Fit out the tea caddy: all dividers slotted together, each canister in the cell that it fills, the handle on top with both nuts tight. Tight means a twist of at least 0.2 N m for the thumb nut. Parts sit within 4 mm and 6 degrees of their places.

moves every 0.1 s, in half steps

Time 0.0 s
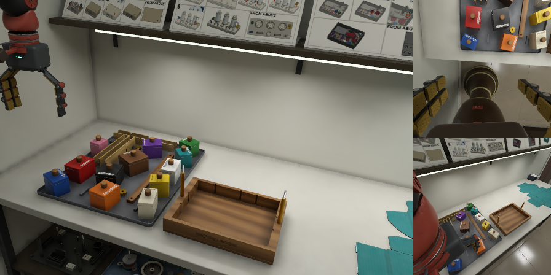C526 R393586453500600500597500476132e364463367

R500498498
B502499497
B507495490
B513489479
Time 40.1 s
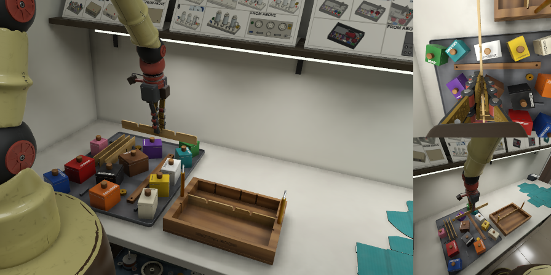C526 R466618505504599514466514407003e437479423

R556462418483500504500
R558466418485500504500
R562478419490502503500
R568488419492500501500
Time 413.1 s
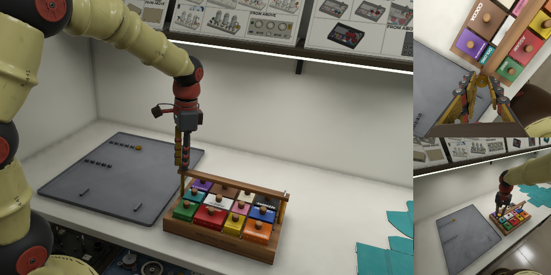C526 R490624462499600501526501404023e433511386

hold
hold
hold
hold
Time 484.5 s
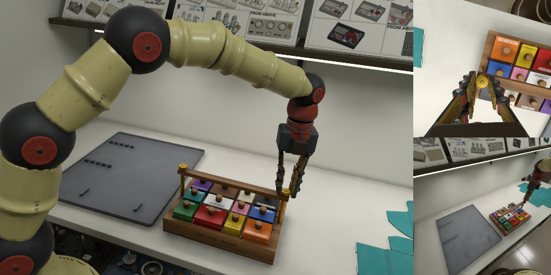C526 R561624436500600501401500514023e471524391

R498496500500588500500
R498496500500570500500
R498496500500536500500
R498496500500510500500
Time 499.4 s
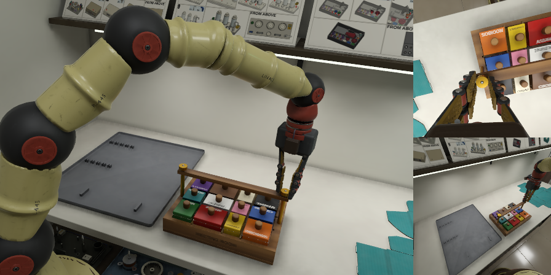C526 R561624436500600500414500551023e471524391

hold
hold
hold
hold
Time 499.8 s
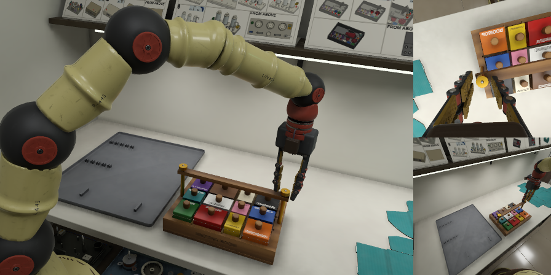C526 R561624436500600500414500551037e471524391

hold
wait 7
R496498498500486500500
R496498498500462500500
R496496500500442500500
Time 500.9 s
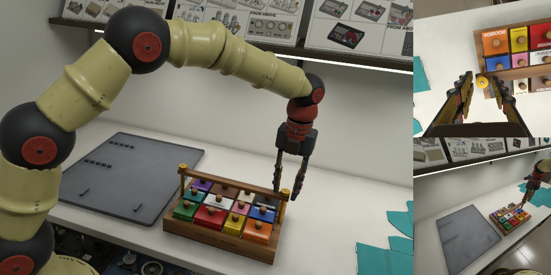C526 R561624435500600500409500541037e471524391

R498496500500434498500
R498496500500432498500
R498496498500432500500
R498496500500434500500
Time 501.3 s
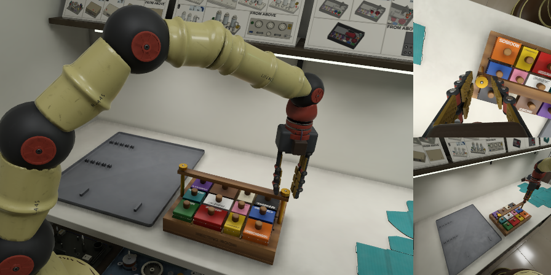C526 R561624436501600500400501495037e470523391

R498498500500434500500
R496498500500434500500
R496496500500434500500
R498496498500434498500
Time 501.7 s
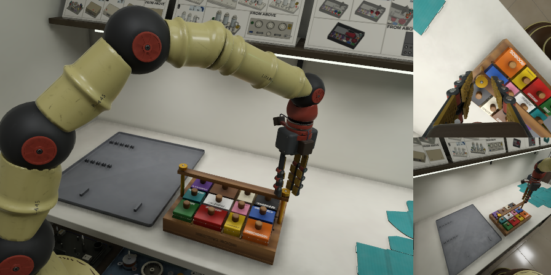C526 R561624436500600501413501451037e471524391

R498496498500432498500
R498496498498432500500
R498496500498434500500
R498498502500434500500
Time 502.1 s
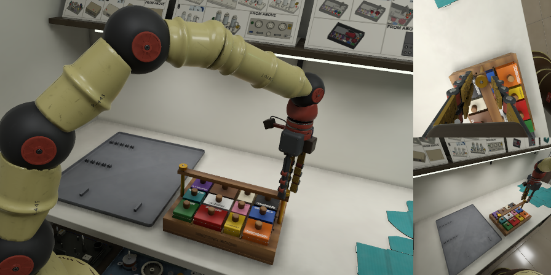C526 R561624435501600500444501417037e471524391

R498498502500434500500
R496496500500434500500
R498496500500434498500
R498496498500434498500
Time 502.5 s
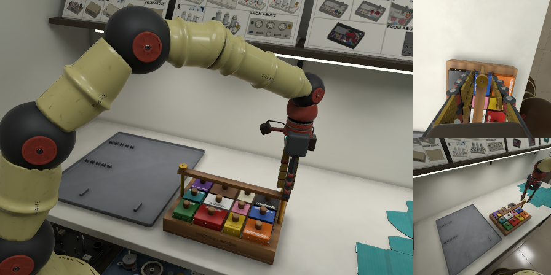C526 R561624436501600501487501401037e470524391

R498496498500432500500
R496496498500432500500
R498496500500434500500
R498496500498434498500
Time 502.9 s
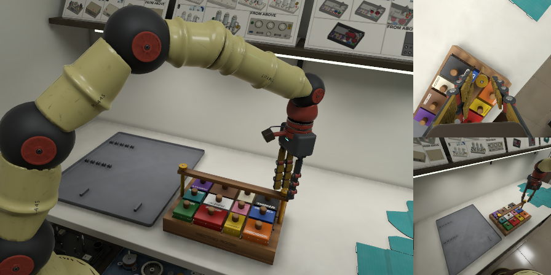C526 R561624436500600501533501406037e470524390

R498496500498434500500
R496498500500434500500
R498498500500434500500
R498496498500432498500
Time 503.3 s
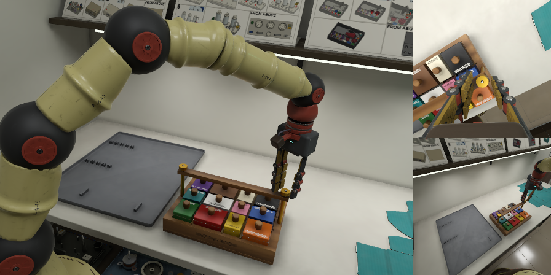C526 R561624436500600501572500430037e471524391

R498496498500446498500
R496496498500472500500
hold
hold
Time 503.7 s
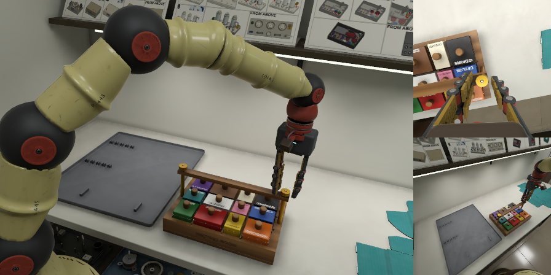C526 R561624435500600501586500450037e471524390

hold
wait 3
R498496502500500500463
hold
hold
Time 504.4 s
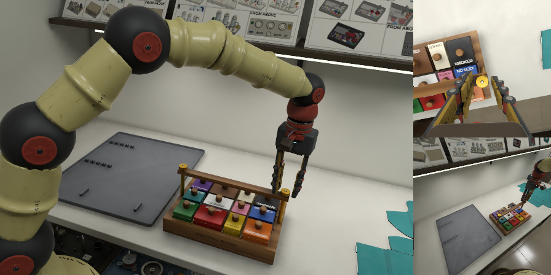C526 R561624436500600501586500449037e471524391

hold
hold
hold
hold
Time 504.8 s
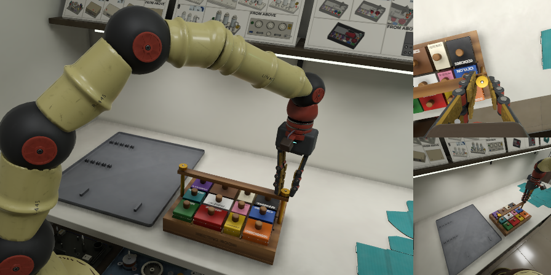C526 R561624436500600501586500449024e471524391

hold
hold
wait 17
R496498498500508500500
R496498498500520500500
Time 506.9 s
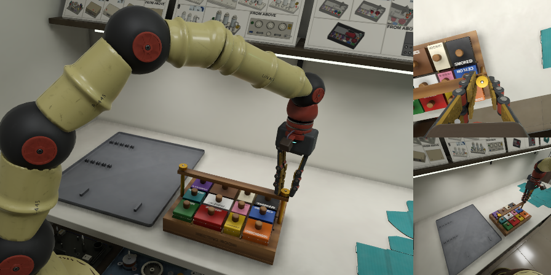C526 R561624436500600501585500447023e471524391

R496498498500530500500
R498498498500532500500
R498496500500534500500
R498496500500534500500
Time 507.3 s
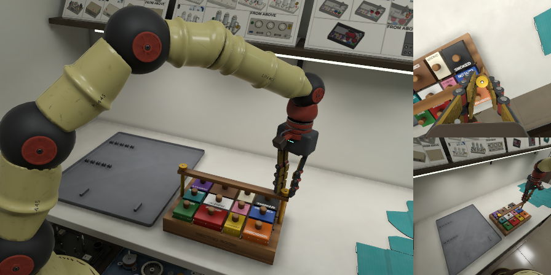C526 R561624436500600501570500429023e471524391

R498496500500534500500
R498496498500532500500
R498496498500532500500
R498496498500534500500
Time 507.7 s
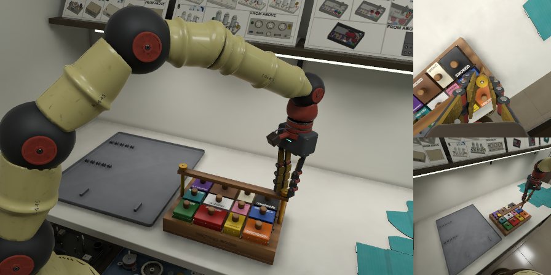C526 R561624436500600501553500415023e471524391

R498496498500534500500
R498496500500534500500
R498496500500534500500
R498496498500534500500
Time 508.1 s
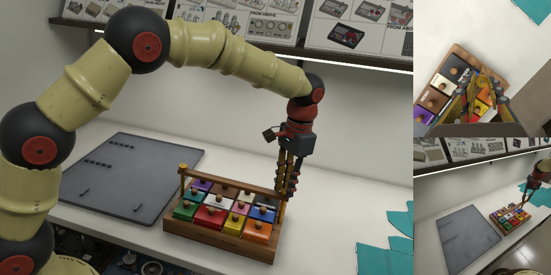C526 R561624436500600501531500405023e471524391

R498496498500532500500
R498496498500532500500
R498496500500534500500
R498496500500534500500
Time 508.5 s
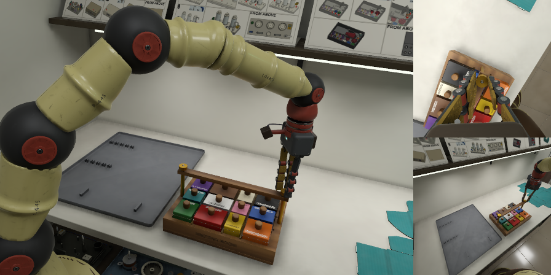C526 R561624436500600500508500400023e471524391

R498496500500526500500
hold
hold
hold
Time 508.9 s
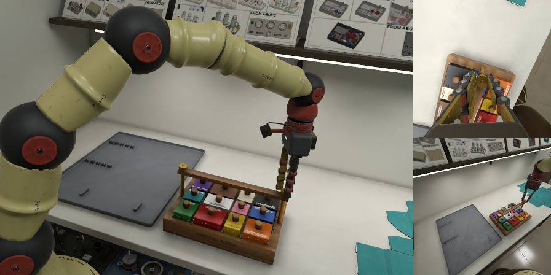C526 R561624436500600500500500400023e471524391

R498496500500518500500
R498496500502548500500
R498496500502570500500
R498496500500578500500
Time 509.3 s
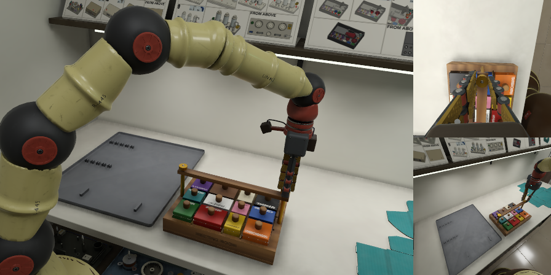C526 R561624436500600501466501406023e471524391

R498496500500580500500
R498496500500580500500
R496498500500580500500
R496498500500580500500
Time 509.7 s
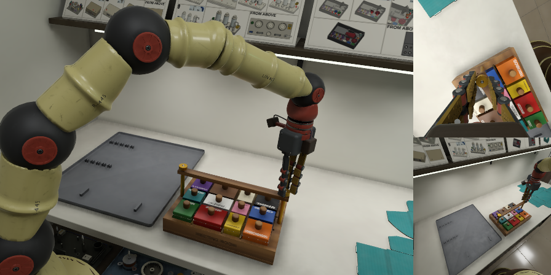C526 R561624436500600500422501438023e471524391

R496496500500580500500
R496496500500580500500
R496496500500582500500
R496496500500582500500
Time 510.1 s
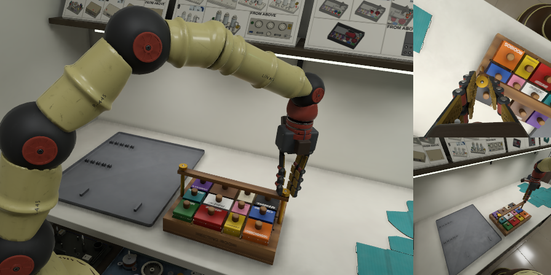C526 R561624436500600500401500489023e471524391

R496496500502580500500
R496498500502580500500
R496498500500580500500
R498496500500564500500
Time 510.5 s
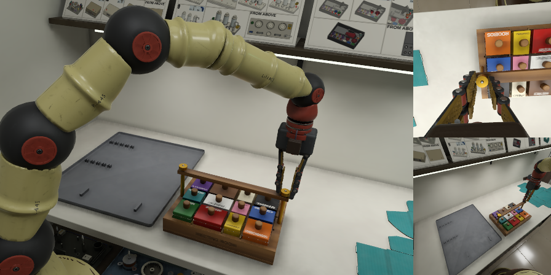C526 R561624436501600500410500543023e471524391

R498496500500534500500
hold
hold
R498496500500500500514
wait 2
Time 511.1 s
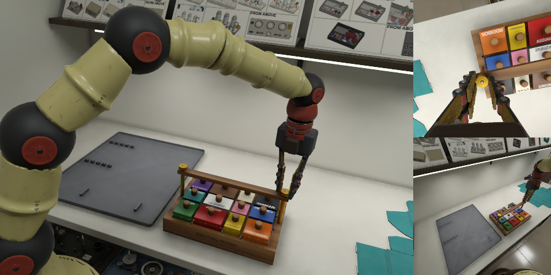C526 R561624436500600500414500551023e471524391

hold
hold
hold
hold
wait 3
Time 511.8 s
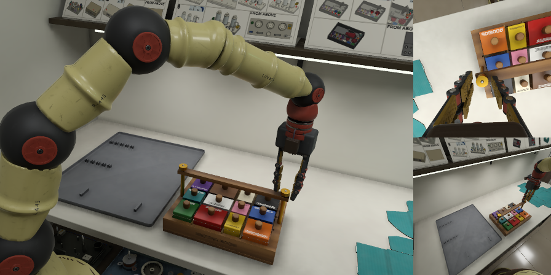C526 R561624436500600500414500551037e471524391

hold
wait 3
R496498500500486500500
R496498500500462500500
R496496500500442500500
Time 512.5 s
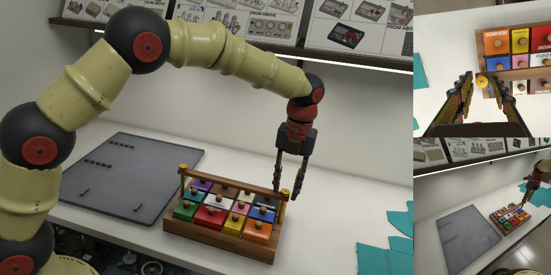C526 R561624436500600500407500536037e471524391

R498496498500434498500
R498496498500432498500
R498496498500432500500
R498496500500434500500
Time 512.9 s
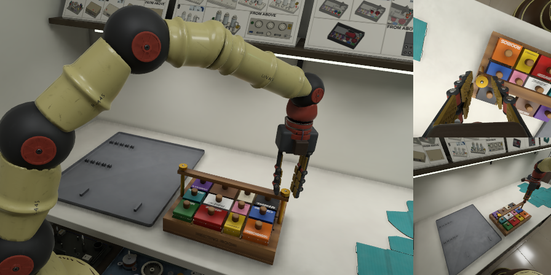C526 R561624436501600501401501490037e470524391

R498498500500434500500
R496498500500434500500
R496496500500434500500
R498496500500434498500
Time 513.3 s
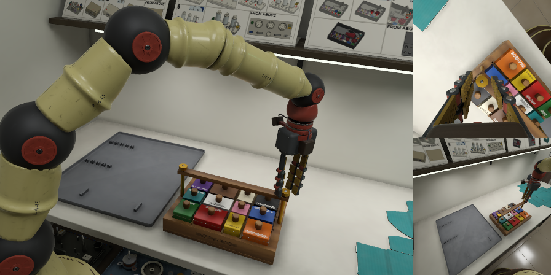C526 R561624436500600501415501447037e471524391

R498496498500432498500
R498496498498432500500
R498496500498434500500
R498498502500434500500
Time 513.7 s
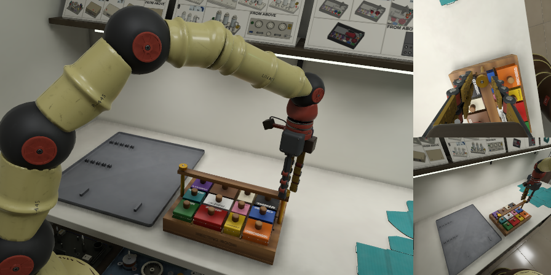C526 R561624436501600500449501414037e471524391

R496498500500434500500
R496496498500434500500
R498496498500434498500
R498496500500432498500
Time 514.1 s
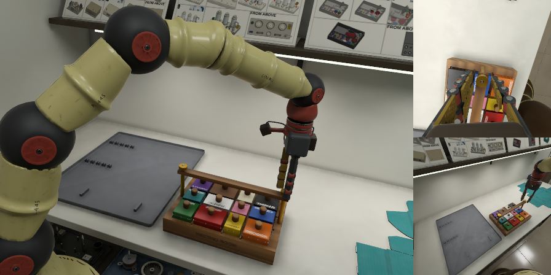C526 R561624436501600501492501400037e471524391

R498496500500432500500
R498496500500434500500
R498498500500434500500
R496498500498434500500
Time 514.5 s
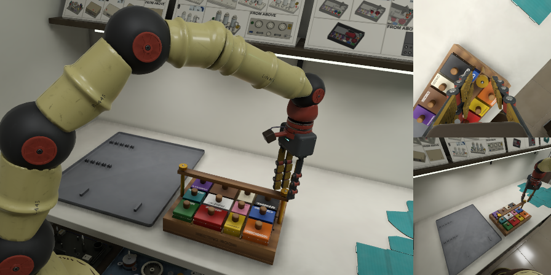C526 R561624436500600501538501408037e471524391

R496496500498434500500
R498496500500434498500
R498496498500432498500
R498496498500432500500
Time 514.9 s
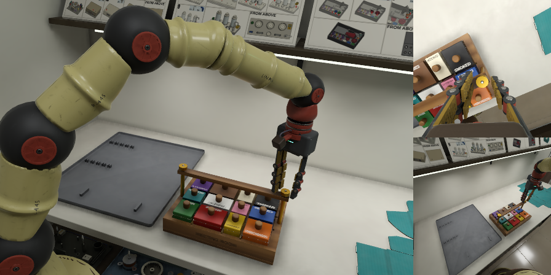C526 R561624436501600501576500435037e471524391

R496496498500448500500
R498498500500474500500
hold
hold
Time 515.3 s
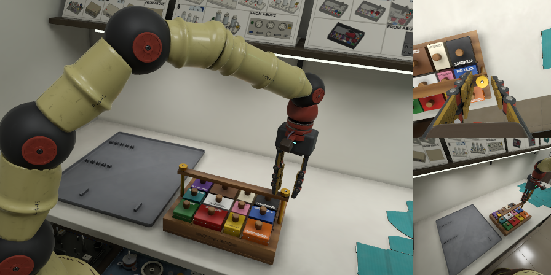C526 R561624436500600501586500449037e471524391

R498496500500500500500
hold
hold
R496496498
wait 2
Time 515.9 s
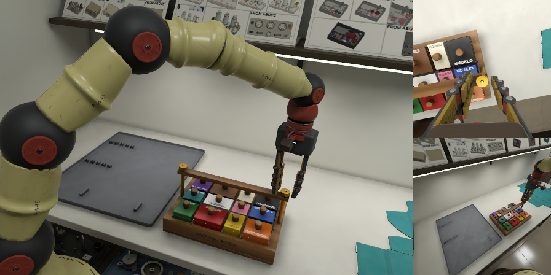C526 R561624436500600501586500449037e471524391

hold
R498498500500500500462
hold
R498496500
hold
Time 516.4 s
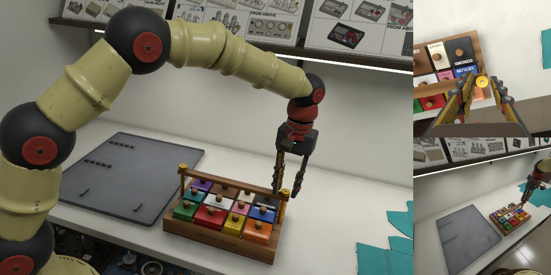C526 R561624436500600501586500449030e471524391

hold
hold
hold
hold
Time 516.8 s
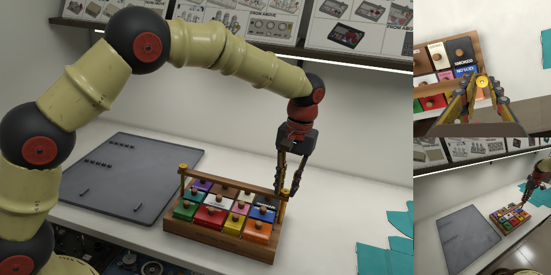C526 R561624436500600501586500449023e471524391

hold
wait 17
R498496500500518500500
R498496500500550500500
R496496500500574500500
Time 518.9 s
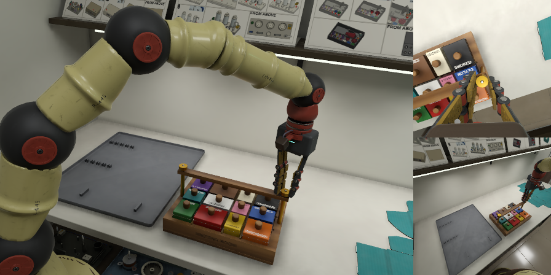C526 R561624436500600501573500432023e471524391

R496496500500584500500
R496496500500586500500
R496496500500586500500
R498496500502586500500
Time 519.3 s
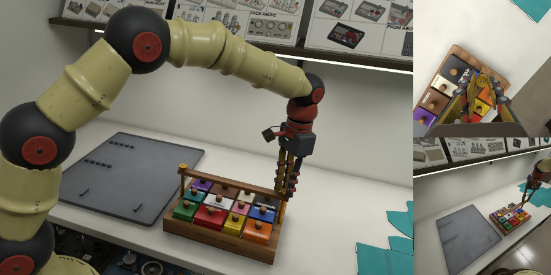C526 R561624436500600501523500403023e471524391

R498496500502586500500
R498496500500588500500
R498498500500588500500
R498498500500586500500
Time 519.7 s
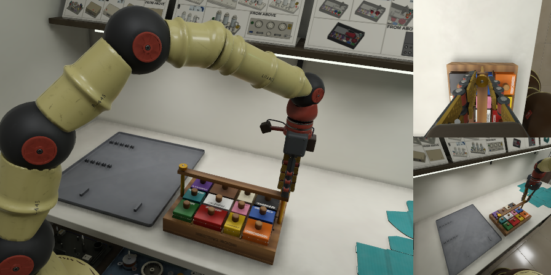C526 R561624436501600500464501407023e471524391

R498498500500586500500
R498498500502586500500
R498498500502588500500
R498498500500588500500
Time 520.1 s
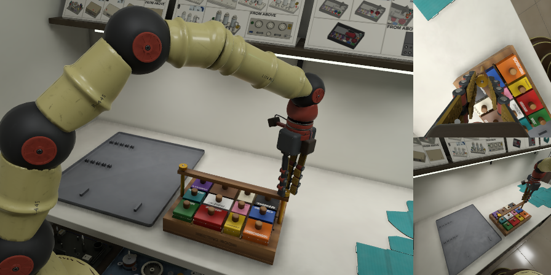C526 R561624436500600501418501443023e471524391

R496496500500576500500
R496496500500554500500
R496496500500536500500
R496496500500530500500
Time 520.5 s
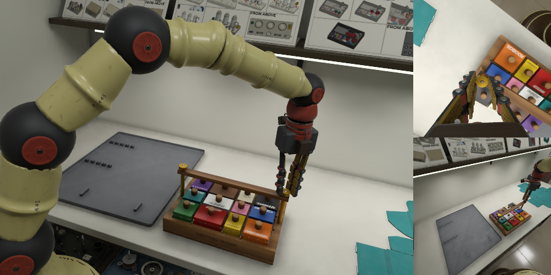C526 R561624436501600500403501475023e471524391

R496496500500530500500
R496496500500530500500
R496496500500530500500
R496496500500530500500
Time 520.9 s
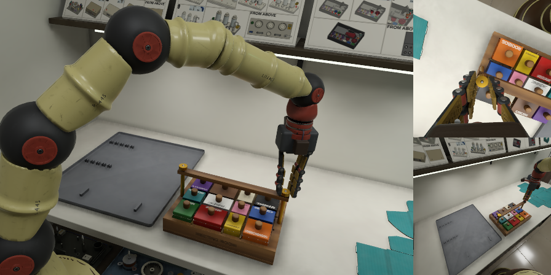C526 R561624436501600500400501495023e471524391

R496496500500530500500
R496496500500490500500
hold
hold
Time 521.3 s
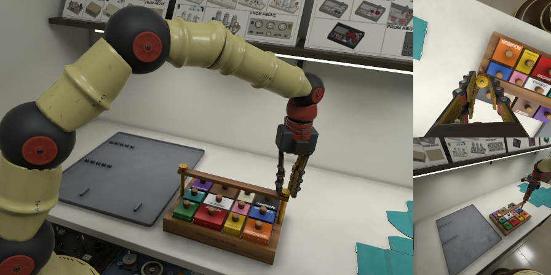C526 R561624436501600500400501494023e471524391

hold
hold
R496496500500500500515
R496496500500500500513
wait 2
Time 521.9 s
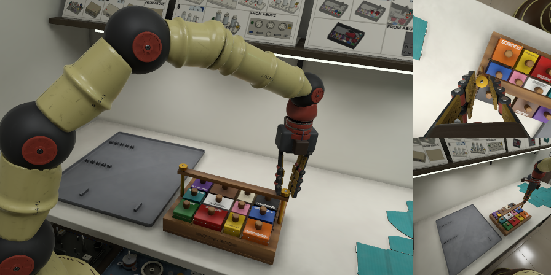C526 R561624436501600500400501494030e470524391

hold
hold
hold
hold
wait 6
